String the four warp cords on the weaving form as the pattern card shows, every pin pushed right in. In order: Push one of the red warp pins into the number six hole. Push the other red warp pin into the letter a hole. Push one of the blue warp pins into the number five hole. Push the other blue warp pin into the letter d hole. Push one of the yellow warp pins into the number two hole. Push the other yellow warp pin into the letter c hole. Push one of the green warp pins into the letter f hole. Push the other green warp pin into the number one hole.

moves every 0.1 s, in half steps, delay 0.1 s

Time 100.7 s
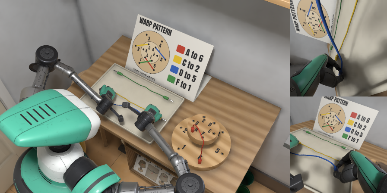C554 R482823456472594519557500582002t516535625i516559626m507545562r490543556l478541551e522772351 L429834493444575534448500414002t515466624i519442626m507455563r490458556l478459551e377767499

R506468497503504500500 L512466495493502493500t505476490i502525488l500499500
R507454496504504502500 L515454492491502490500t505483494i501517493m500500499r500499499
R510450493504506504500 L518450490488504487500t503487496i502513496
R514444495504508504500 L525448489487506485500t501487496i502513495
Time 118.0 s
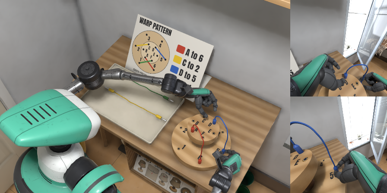C554 R566825411479565573596498529001t516536624i516559626m507545562r490543556l478541551e506776300 L551789441540578451419504441019t515477625i515429625m506457574r490460566l478461559e429764472

R499522499
R499524499
R499526499t503539478i508460476
R499524501
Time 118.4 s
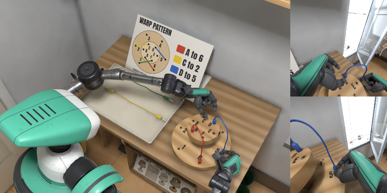C554 R566827411479565573596498529000t518537624i516559626m507545562r490543556l478541551e506777301 L550790440540578451419504441019t515477625i515429625m506457574r490460566l478461559e429764472

R499520501
R497516500
hold
hold
R497510500
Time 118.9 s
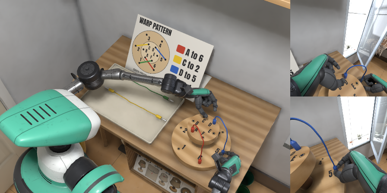C554 R566828411479565573596498529000t517537624i516559626m507545562r490543556l478541551e506777301 L550789440540578451419504441019t515477625i515429625m506457574r490460566l478461559e429764472

R499506501
R499502501
R499500501
R499496501
R500494500
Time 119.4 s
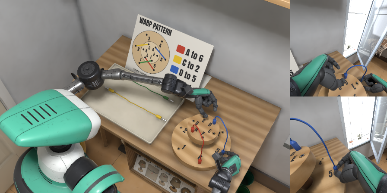C554 R566828411479565573596499529000t517537624i516559626m507545562r490543556l478541551e506777301 L551790440540578451419504441019t515477625i515429625m506457574r490460566l478461559e429764472

Rt503535481i508462478
Rt502528487i506468484m500501499l500501499
Rt502526488i506471486
Rt502530486i506468484
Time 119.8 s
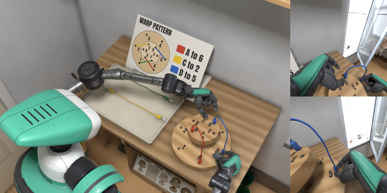C554 R566827411479565573596499529000t516537624i516559626m507545562r490543556l478542551e506777301 L551790441540578451419504441019t515477625i515429625m506457574r490460566l478461559e429764472

Rt502525489i505473488m500500501
Rt501509497i502491497
Rt500499500i500501500m500499500
Rt500499500m500500499
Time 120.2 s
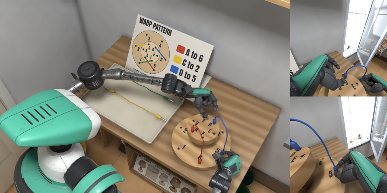C554 R566827411479565573596499529002t515536624i516560626m507545562r490543555l478542550e506777301 L551790440540578451419504441019t515477625i515429625m506457574r490460566l478461559e429764472

Rt500499500i499501500
Rt501499500i500502500
Rt501495499i500505499m500500502r500499501l500499501
Rt501488500i500510499m500499504r500499502l500499503
Rt500490500m500498508r500498506l501498506
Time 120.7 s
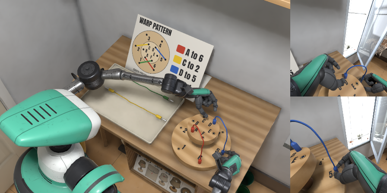C554 R566827411479565573596499529007t516533624i516563626m507545562r490543556l478542550e506776301 L551790440540578451419504441019t515477625i515429625m506457574r490460566l478461559e429764472

Ri499504500m500500506r500499504l501499504
Rt499499500m499500506r500499506l501499505
Rm499500505r500499505l501499504
Rm500499504
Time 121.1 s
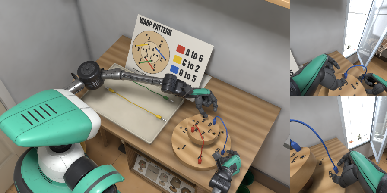C554 R566827411479565573596499529019t515523624i515571625m506544571r490541563l479540557e506776301 L551790440540578451419504441019t515477625i515429625m506457574r490460566l478461559e429764472

Rm500500502
Rm500500501r500500501l500500501
hold
Rm500500501
R500498500
R500494494
R503488489
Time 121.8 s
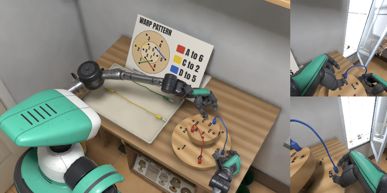C554 R566827411479565573596499529019t515523624i515571625m506543574r490540566l479539560e506776301 L551790440540578451419504441019t515477625i515429625m506457574r490460566l478461559e429764472

R505482482
R507476478
R504474478
R504474480
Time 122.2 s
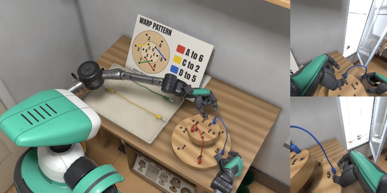C554 R567824408479565573596499529019t515523624i515571625m506543574r490540566l479539560e504776299 L551790440540578451419504441019t515477625i515429625m506457574r490460566l478461559e429764472

R504480483
R503488489
R502494493
hold
